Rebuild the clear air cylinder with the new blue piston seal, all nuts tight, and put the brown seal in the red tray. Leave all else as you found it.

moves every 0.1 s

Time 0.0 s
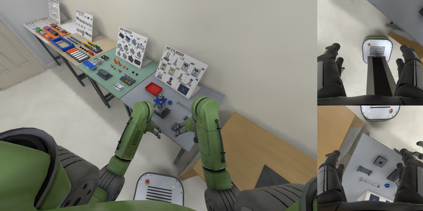C554 R544648311500600500401500515126t518426647i518574647m482574647r482426647e551613240 L484666321500600500599500485127t518574647i518426647m482426647r482574647e454625253

R500499499 L500499499
R500497499 L500497499
R500490499e500491500 L500490499e500491500
R500481499e500482500 L500481499e500483500
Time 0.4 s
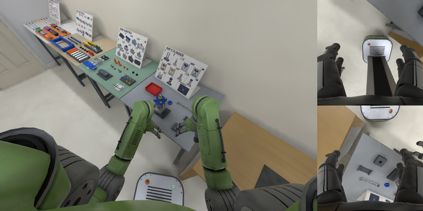C554 R544647311500600500401500515126t518426647i518574647m482574647r482426647e551614239 L484665320500600499599500485127t518574647i518426647m482426647r482574647e454626253

R500476499e500476500 L500475499e500477500
R500476499e500476500 L500476499e500476500
R500479499e500479500 L500479499e500478500
R500486499e500487500 L500486499e500485499
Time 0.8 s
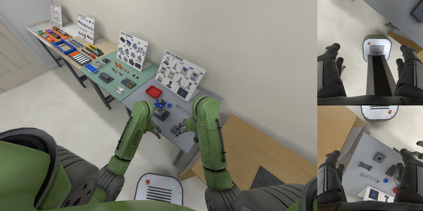C554 R544648311500600500401500515126t518426647i518574647m482574647r482426647e551613240 L484666321500600500599500485127t518574647i518426647m482426647r482574647e454626253

Re500495499
hold
L500500500
hold
hold
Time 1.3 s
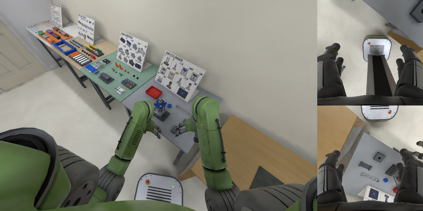C554 R544648311500600500401500515126t518426647i518574647m482574647r482426647e551613240 L484666321500600500599500485127t518574647i518426647m482426647r482574647e454625253

L494497502498494498500
L488495506495487496500e502491507
L485494509493484495500
L485495510493484495500
